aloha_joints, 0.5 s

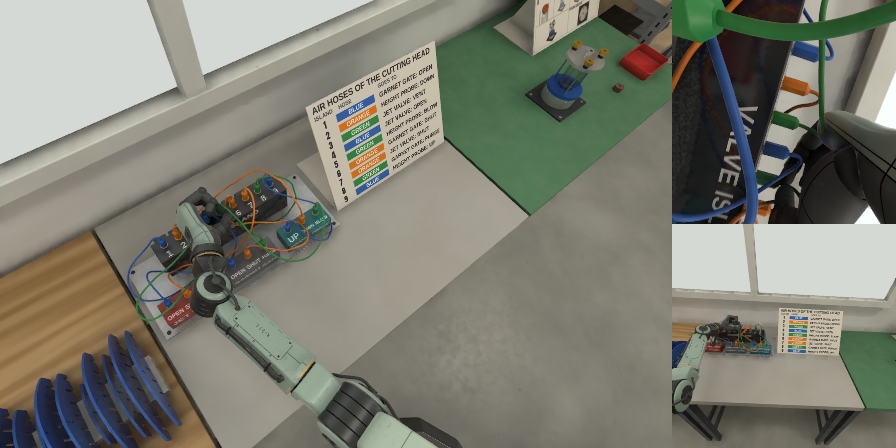R joints -20 41 55 -67 -40 -3, 910 112 127, 55 -77 -33, 83 53 15, 0, tips 22 44 128, 25 65 131, 8 52 87, -13 49 78. Torso joints 614. Base. Camera 384 187 948, 36 -30 -88, -52 -85 7
[-0.345, 0.721, 0.966, -1.163, -0.707, -0.061, 0.00, 0.022, 0.044, 0.128, 0.025, 0.065, 0.131, 0.008, 0.052, 0.087, -0.013, 0.049, 0.078, 0.614, 0.000, 0.000, 0.000]

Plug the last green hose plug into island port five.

[-0.358, 0.714, 1.003, -1.141, -0.731, -0.094, 0.22, 0.021, 0.023, 0.131, 0.022, 0.087, 0.132, 0.008, 0.052, 0.089, -0.013, 0.049, 0.079, 0.614, 0.000, 0.000, 0.000]
